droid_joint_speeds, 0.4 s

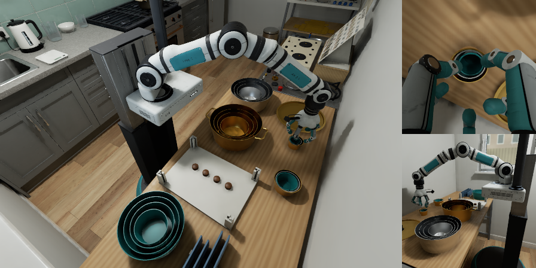R joints -29 60 63 0 57 -52, 661 334 89, 0 0 -100, 16 99 0, 39, tips 0 -29 147, 38 -12 147, 16 22 108, -16 22 108, -39 -13 147. Torso joints 763. Base. Camera 706 -472 835, -43 52 -74, 79 61 -3

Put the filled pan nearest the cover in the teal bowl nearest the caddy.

[0.00, -0.01, 0.02, 0.00, -0.01, 0.00, 0.75, 0.000, 0.000, 0.000, 0.000, 0.000, 0.000, 0.000, 0.000, 0.000, 0.000, 0.000, 0.000, 0.000, 0.000, 0.000, 0.000, 0.000, 0.000, 0.000]
